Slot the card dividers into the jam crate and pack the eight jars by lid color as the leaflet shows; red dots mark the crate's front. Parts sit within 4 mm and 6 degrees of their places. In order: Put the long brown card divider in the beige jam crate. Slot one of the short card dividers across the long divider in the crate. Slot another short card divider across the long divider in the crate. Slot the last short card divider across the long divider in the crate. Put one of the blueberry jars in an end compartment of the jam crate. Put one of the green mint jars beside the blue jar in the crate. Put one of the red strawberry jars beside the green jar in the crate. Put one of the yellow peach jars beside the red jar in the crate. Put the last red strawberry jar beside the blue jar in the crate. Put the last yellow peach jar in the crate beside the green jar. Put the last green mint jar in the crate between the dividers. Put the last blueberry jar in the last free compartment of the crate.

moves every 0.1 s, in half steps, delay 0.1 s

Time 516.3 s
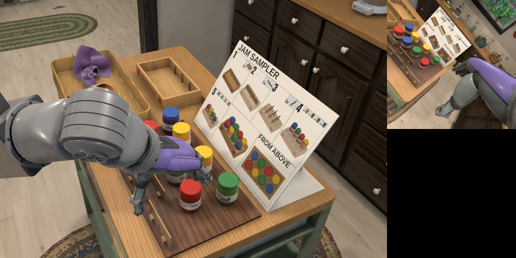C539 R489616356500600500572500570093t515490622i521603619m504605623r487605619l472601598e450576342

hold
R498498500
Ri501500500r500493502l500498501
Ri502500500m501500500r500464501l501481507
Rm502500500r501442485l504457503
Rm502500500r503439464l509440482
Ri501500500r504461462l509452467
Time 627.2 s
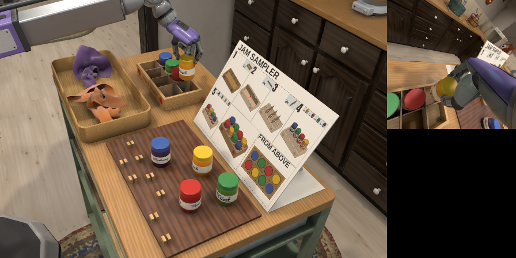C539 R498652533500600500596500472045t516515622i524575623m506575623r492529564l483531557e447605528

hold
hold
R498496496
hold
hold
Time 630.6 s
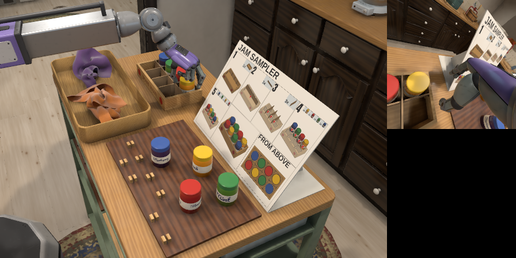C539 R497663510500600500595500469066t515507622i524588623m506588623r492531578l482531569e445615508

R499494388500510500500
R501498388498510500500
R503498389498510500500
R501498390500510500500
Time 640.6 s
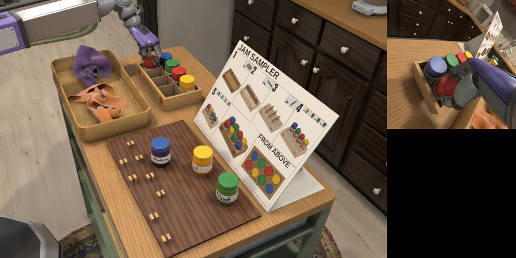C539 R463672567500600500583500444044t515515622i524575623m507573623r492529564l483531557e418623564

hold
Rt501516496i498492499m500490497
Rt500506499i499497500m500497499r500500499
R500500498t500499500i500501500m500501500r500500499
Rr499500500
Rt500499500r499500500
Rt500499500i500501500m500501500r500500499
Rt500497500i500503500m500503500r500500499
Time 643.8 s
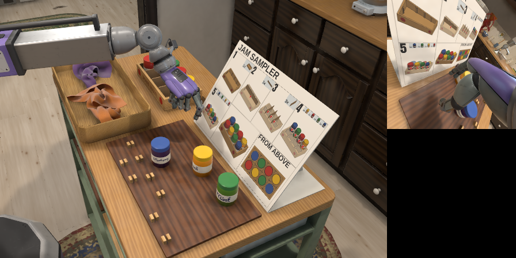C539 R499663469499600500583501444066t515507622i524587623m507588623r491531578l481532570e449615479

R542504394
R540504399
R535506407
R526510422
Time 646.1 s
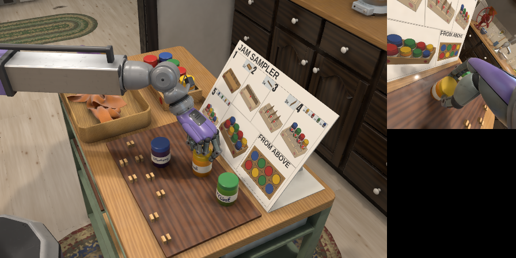C539 R509672440500600500583500444047t515515622i524576623m507577623r491531578l481532570e458622455

Rt501512498i499494499m500495498r500499496l502499497
Rt501518497i499489499m499490498l502499496
Rt501517497r500499496
Rt501520495i499486498m500487497r500499496l502500496
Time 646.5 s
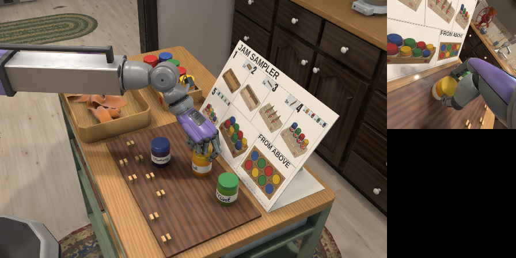C539 R508672440500600500583500444045t515516622i524576623m506577623r492530574l483531566e458622455

Rm500487497r500499496l501500496
R498496500r500499496
R498478502r500499496l501499496
R496456504r500499496l501500496
R491440515
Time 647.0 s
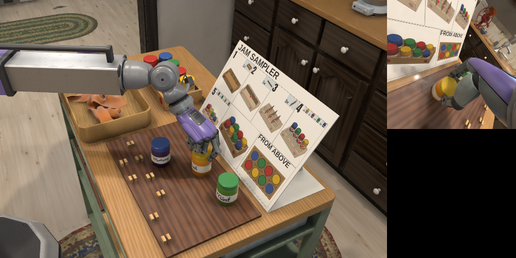C539 R508668440499600500583501444044t515516622i525575623m506576623r492529569l484530560e458619455

R486436527500498498500m500489497r500499496l500500498
R480438546
R475444562500496500500r500500496l500500499
R468456581500496502500
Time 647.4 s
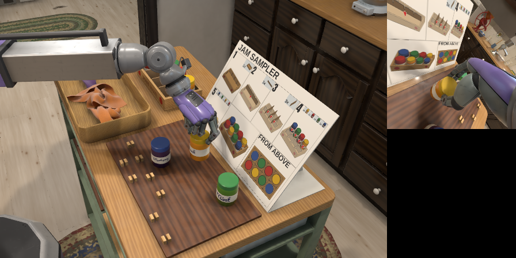C539 R505656449500600500584500445044t515516622i525575623m506576623r492528566l483530558e454609462

R463466595500494500500
R460476605500494500500
R461482611500492500500
R460490609
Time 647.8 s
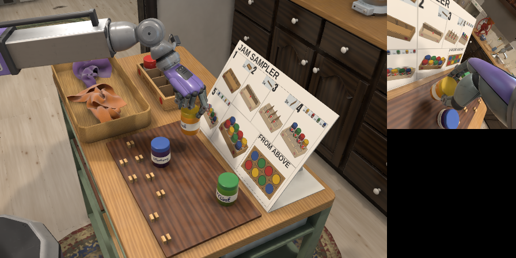C539 R498652467500600500586500448044t515516622i525575623m506576623r492528565l483531557e446605480

R460494607502494500500
R460496605502492500500
R460498607500492502500
R460500609500492502500
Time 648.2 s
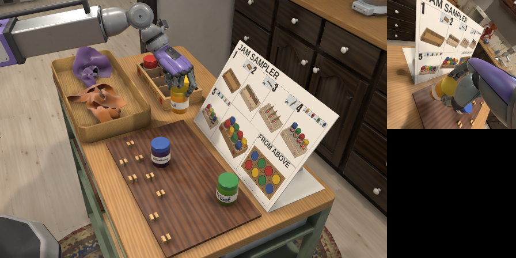C539 R490651489501600500588499453044t515516622i525575623m506576623r492528565l483531557e438605497

R459502612500492500500
R457500612502494500500
R458498610502494502500t503521495i498488498r500501498
R460494609502492502500
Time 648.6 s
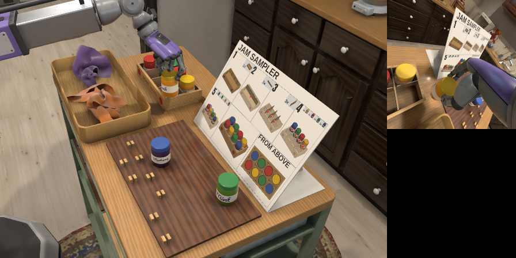C539 R481652516500600500590500457044t515516622i525575623m506576623r492528565l483531557e430605516

R460492609500492500500
R460494607500494500500
R462496605502494500500
R467498597
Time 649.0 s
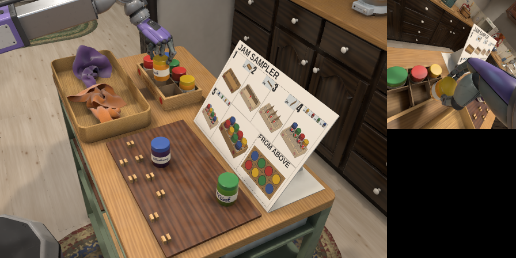C539 R474651536500600499592500461045t516516622i524575623m506576623r492529564l483531557e423605534

R474498584
R481498564
R485496539
R489496519t500522495
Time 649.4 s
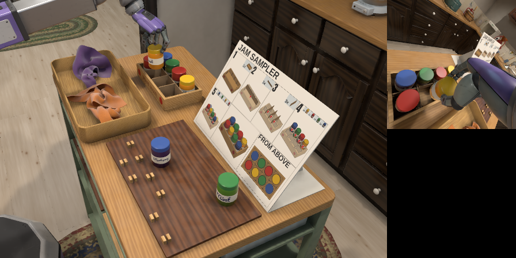C539 R469651553500600500593500462045t516516622i524575623m506576623r492529564l483531557e420605546

hold
hold
hold
hold
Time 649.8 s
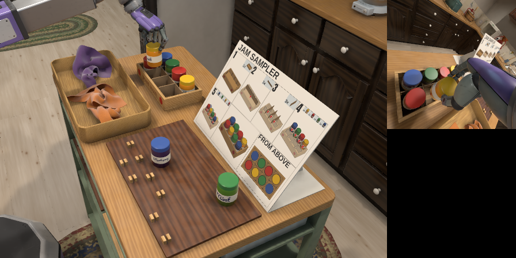C539 R468651554500600500593500462044t515516622i524574623m506576623r492529564l483531557e420605547

hold
R500496496
R500496494
hold
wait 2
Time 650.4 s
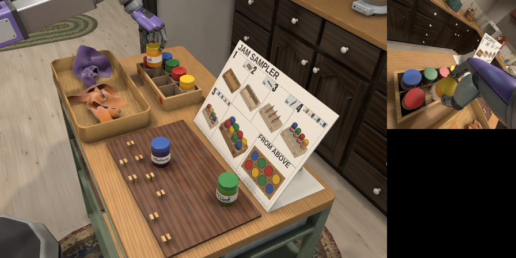C539 R468651553500600500593500462044t515516622i524574623m506576623r492529564l483531557e420605547

R502516504
R505536508
R504554506t503521495i498488498
R502558502
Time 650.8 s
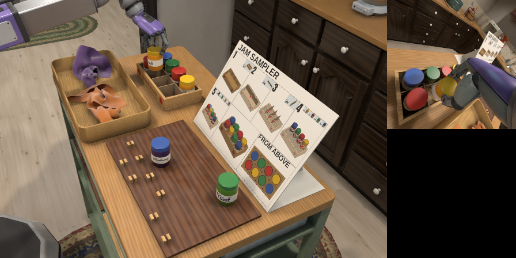C539 R469658555500600500593500462044t515516622i524574623m506576623r492529564l483531557e421611548

R500560500
R498552500
R498542500
R498528500
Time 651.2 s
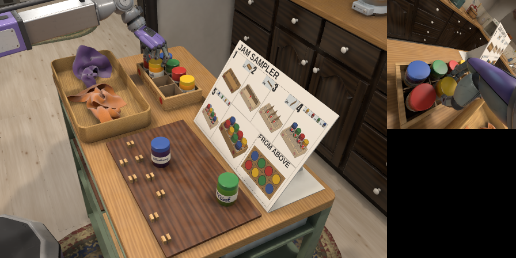C539 R469670555500600500593500462045t516516622i524574623m506576623r492529564l483531557e421621548

R498514498
hold
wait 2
R498496498t500522495
R500494496
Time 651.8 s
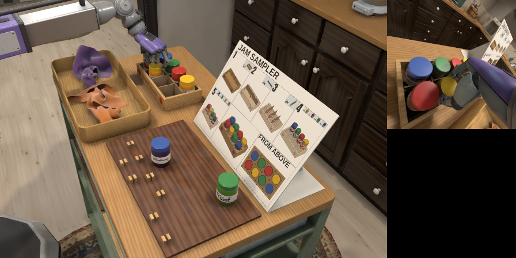C539 R469672555500600500593500462044t516516622i524575623m506576623r492529564l483531557e421622548

R500494494
R500496494
hold
R500500496t502521495
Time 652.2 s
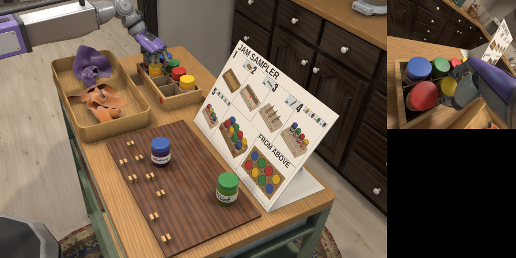C539 R469672554500600500593500462044t515516622i524575623m506576623r492529564l483531557e421622547

hold
R498498498
hold
hold
Rt501516497i498491499m500492498
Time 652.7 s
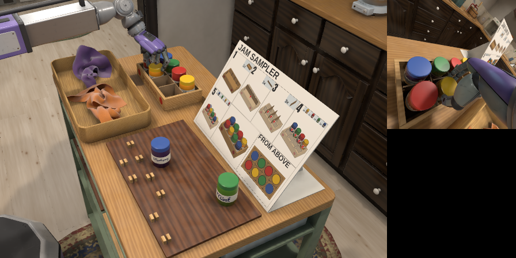C539 R469672554500600500593500462046t515515622i524575623m506576623r493529564l483531557e421623547

R500496498t500506500i499497500m500497500r500500499
Rt500499500i500501500m500501500r500500499
Rr499500500
Ri500501500m500501500r499500500
Rt500499500m500501500r500500499
Rt500497500i500503500m500503500r500500499
Rt500493500i500508500m500507500r500500503l500500503
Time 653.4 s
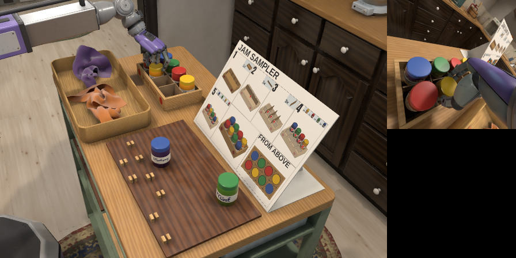C539 R469672554500600500593500462050t516513622i524578623m506579623r492529565l483531557e421622547

R498484498t500492500i500511500m500509500r499501506l500500505
R500468500t499496500i500508500l500501510
R498446500m500504500
R498432500r500501503l500501503
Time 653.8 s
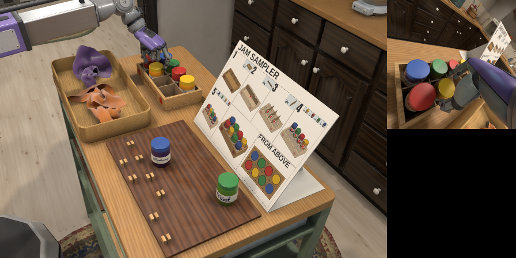C539 R469666554500600500593500462066t515506622i524588623m506587623r492530572l482531565e421617548

R496434498r500501503l500501502
R498448498r500501503l500501502
R498470498r499501503
R500488498r500501503l500501502
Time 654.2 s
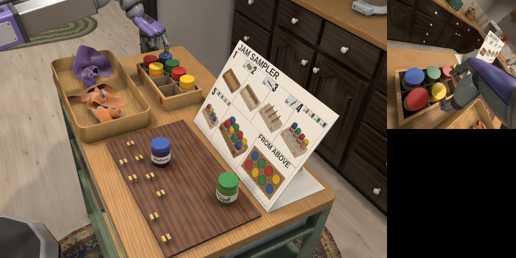C539 R469655554500600500593500462066t515507622i524588623m506588623r491531576l482532567e421608548

Rr500500502l500501502
hold
Rr500500501l500500503
B501493500
Rl500500501 B504480500
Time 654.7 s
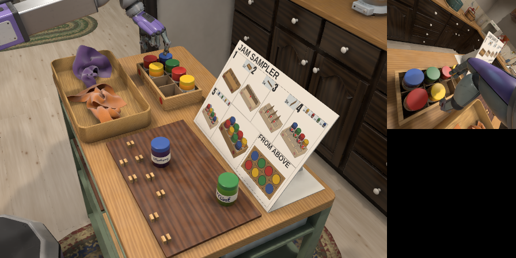C539 R470655554500600500593500462066t515507622i524588623m506588623r492532578l482532570e422608547

Rl500500501 B506468500
B506465500
B504474500
R494496502
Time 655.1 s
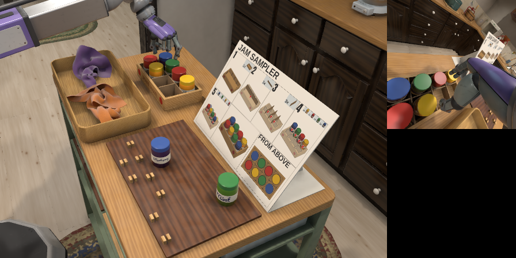C539 R481655546500600500593500462066t515507622i524588623m506588623r492532578l481532571e432608540

hold
hold
hold
hold
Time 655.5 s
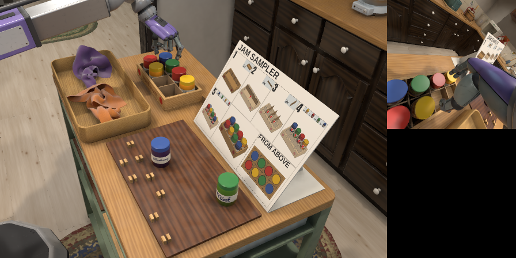C539 R480655546500600500593500462066t515507622i524588623m506588623r492532578l481532571e432608539

hold
hold
R508500475
R518504446
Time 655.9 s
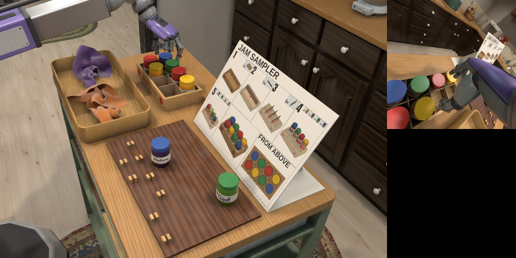C539 R482655543500600500593500462066t515507622i524588623m506588623r492532578l481532571e433608538

R526506416
R528506399
R532504393
R534504393
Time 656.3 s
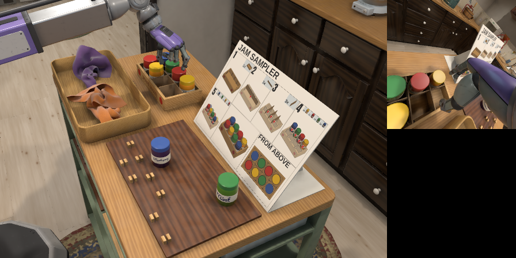C539 R487657526500600501593500463066t515507622i524588623m506588623r492532578l481532571e437610522

R532504395
R530506393
R529508389
R529510387
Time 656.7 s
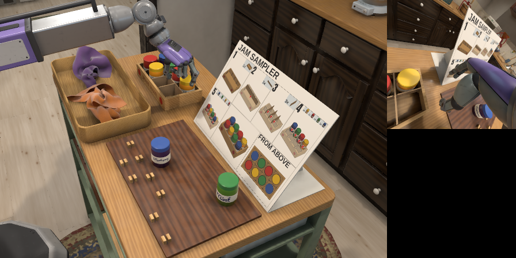C539 R494658504500600501593501463066t515507622i524588623m506588623r492532578l481532571e443611503

R531508387
R535506389
R537504389
R535504389
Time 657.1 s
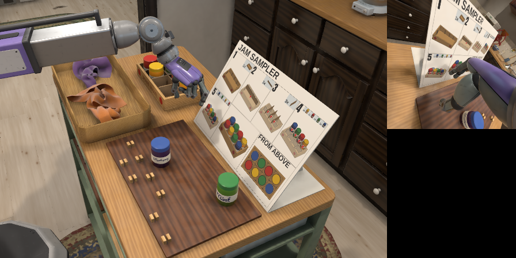C539 R501660481500600501593501463066t515507622i524588623m506588623r492532578l481532571e450613483

R534504391
R532506395
R534504391
R535502387
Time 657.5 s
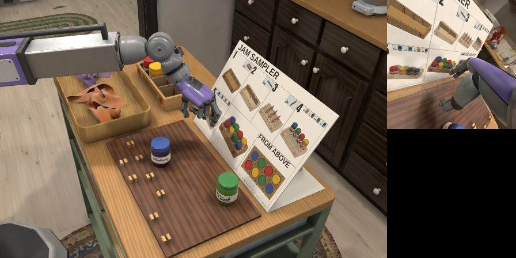C539 R509662458500600501593501463066t515507622i524588623m506588623r492532578l481532571e457614464

R535504389
R536506391
R538510393
R538512393
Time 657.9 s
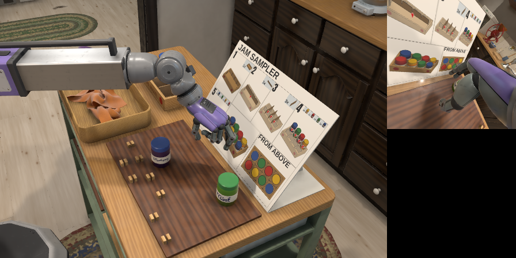C539 R517663435500600501593501463066t515507622i524588623m506588623r492532578l481532571e465615444

R534514399
R527512406
R517512430
R511512457
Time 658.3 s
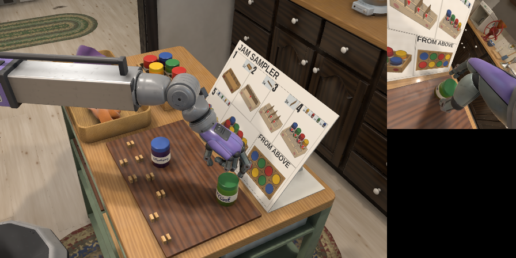C539 R523666416500600501593501463066t515507622i524588623m506588623r492532578l481532571e471617428

R505508482
hold
hold
hold
hold
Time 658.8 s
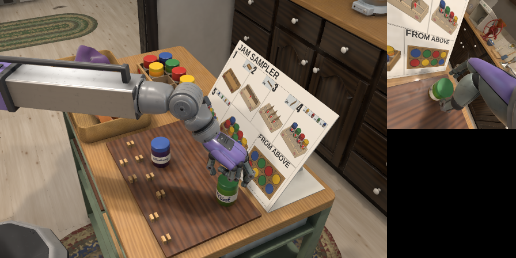C539 R524668414500600500593500462066t515507622i524588623m506588623r492532578l481532571e472619426

hold
R498498502
hold
R498496502
R498496502
hold
R498500502t500502500i500498500m500498500
R496510502t500506500i500495500m500495500
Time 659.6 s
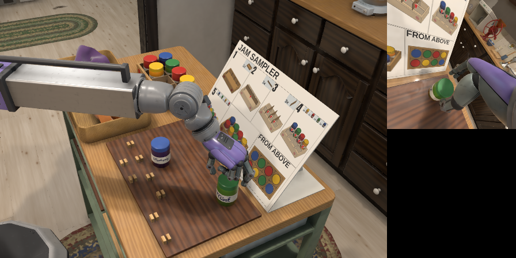C539 R524667414500600500593500462066t515507622i524588623m506588623r492532578l481532571e472619426

R496518502t500509500i500492500m500492500
R496520502t500511500i500490500m500490500
R498516502i500489500m500489500
Rt500506500i500489500
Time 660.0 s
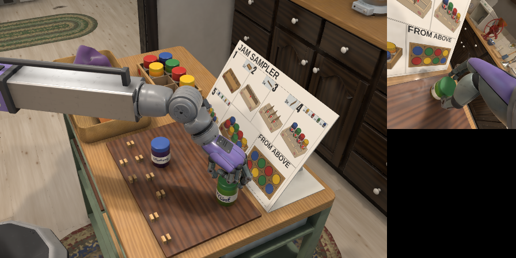C539 R523671414500600500593500462048t515516622i524579623m506579623r492532578l481532571e472622427

Rt501498499i499499500m500498499l501500500
R496502500t501508498i499498499m500496498r500499496l501500497
Rt502517496i498494499m500492497l502499496
Rt502518496i499492499r500499496
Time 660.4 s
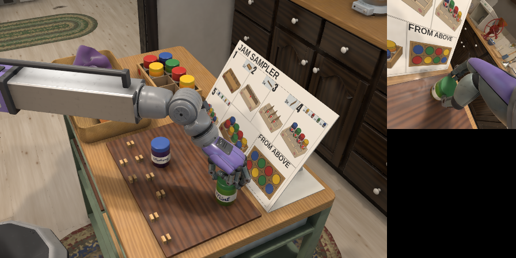C539 R523672414500600500593500462046t515516622i524577623m506577623r492531576l482532568e471623427

Rt502520496i499488499m500487498r500499496l502499496
Ri499487499r500499496l501499496
Rt501520496r500499496l501499496
R498496502m500488497r500499496l501500496
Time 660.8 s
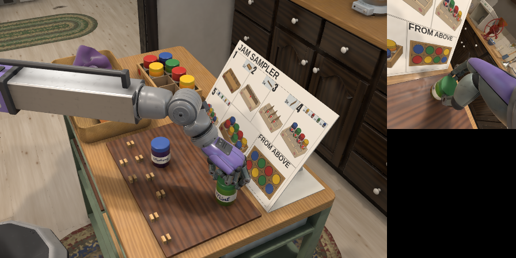C539 R523672414500600500593500463045t515517622i524576623m506576623r492530572l483531564e471623427

R498478504r500499496l501500496
R499456508t501521495r500499496
R496438520i498489498r500499496l500500497
R489434533r500500496
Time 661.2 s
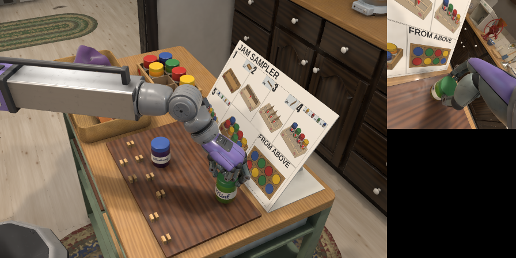C539 R523667415500600500593500462045t515516622i524576623m506576623r492529568l483530559e471617428

R480438552
R473444564t502521495r500500497
R467452585
R461462597
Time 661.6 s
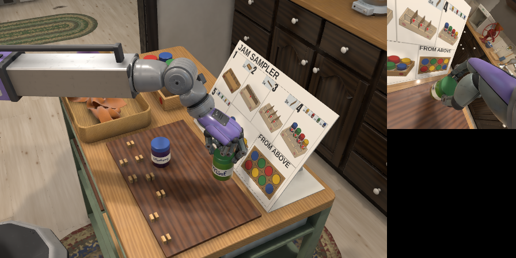C539 R518654429500600500593500462045t515516622i524576623m506576623r492529565l483530557e466607440

R458476608
R458486610
R460492607
R460496605
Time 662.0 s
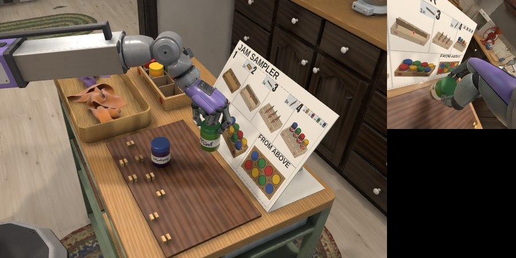C539 R510651451500600500593500462045t515516622i524576623m506576623r492528565l483530557e458605459

R458500608
R457500612
R455500614
R457502612
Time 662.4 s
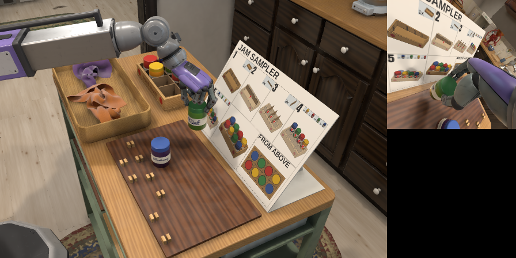C539 R503651471500600500593500462045t515516622i524576623m506576623r492528565l483530557e449605478

R457500612
R457500612
R456496610
R456496610
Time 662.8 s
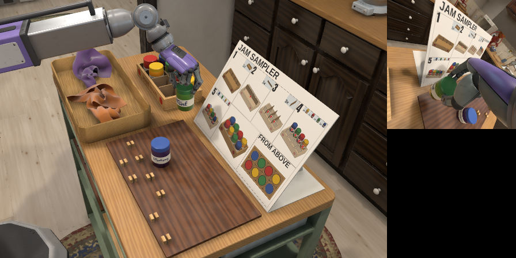C539 R494652495500600500593500462045t515516622i524576623m506576623r492528565l483530557e441606498

R454494608
R452494610
R455494612
R459496612
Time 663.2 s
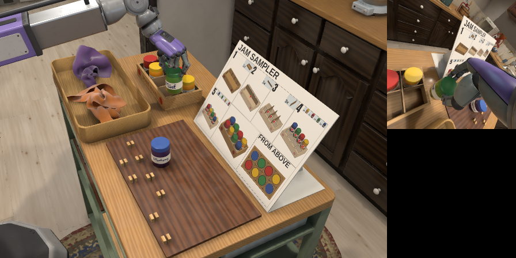C539 R483652521500600500593500462045t515516622i524576623m506576623r492528565l483530557e433606517

R460496603
R465494585
R475494562
R485496539
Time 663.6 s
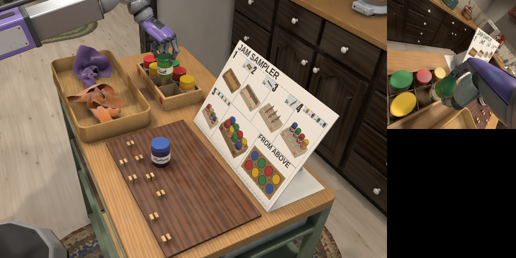C539 R477651538500600500593500462045t515516622i524576623m506576623r492528565l483530557e428605533

R493496517
hold
hold
hold
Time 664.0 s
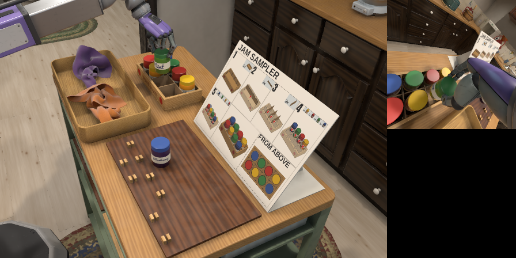C539 R476651542500600500593500462045t515516622i524576623m506576623r492528565l483530557e427605535

hold
hold
R500498494
hold
hold
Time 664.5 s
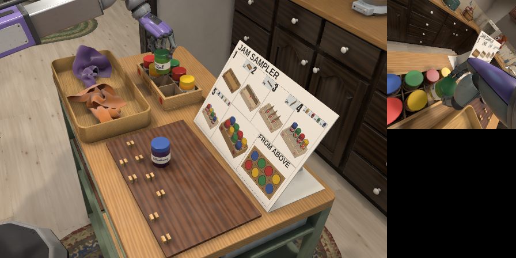C539 R476651541500600500593500462045t515516622i524576623m506576623r492528565l483530557e428605535

hold
R499516492
R501536488
R501554490
